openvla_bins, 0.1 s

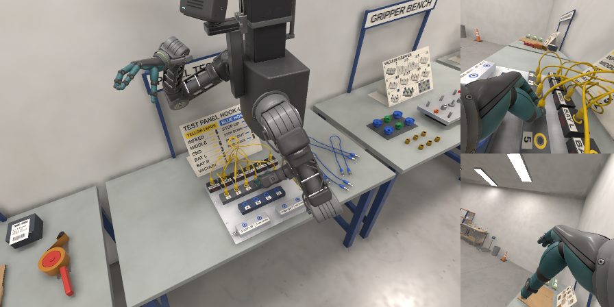R -286 -188 848, -24 97 -6, -59 -19 -78, 96, tips 15 -12 123, 21 106 124, 4 106 125, -13 107 122. L 136 132 1386, -44 15 89, 76 -46 45, 1, tips 20 -35 124, 16 -58 125, 7 -45 63, -10 -43 56. Base. Camera 1109, -9 -73 -68

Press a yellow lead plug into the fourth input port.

128 128 128 128 128 128 255 128 128 128 128 128 128 128 128 128 128 128 128 128 128 128 128 128 128 4 128 134 130 127 121 130 128 128 128 128 128 128 128 128 128
